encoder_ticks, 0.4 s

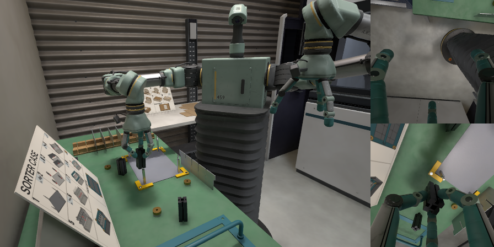R joints 86 46 -83 109 -130 116 55, 476 -223 151, 1 0 -100, -86 50 -1, 23, tips 0 -17 145, 18 9 146, -18 10 146. L joints 112 58 -80 123 -115 136 -70, 362 271 320, 0 0 -100, 0 -100 0, 142, tips 0 82 147, 71 -41 147, -71 -41 147. Torso joints 405. Base. Camera 981 210 472, -85 -42 -32, -44 90 -3
3032,2568,1102,3287,566,3366,2669,23,0,-17,145,18,9,146,-18,10,146,3318,2703,1139,3448,743,3590,1248,142,0,82,147,71,-41,147,-71,-41,147,405,0,0,2048

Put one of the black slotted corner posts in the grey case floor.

3013,2617,1119,3365,564,3379,2754,8,0,-10,142,-1,4,137,0,4,137,3318,2703,1138,3447,742,3590,1247,142,0,82,147,71,-41,147,-71,-41,147,405,0,0,2048
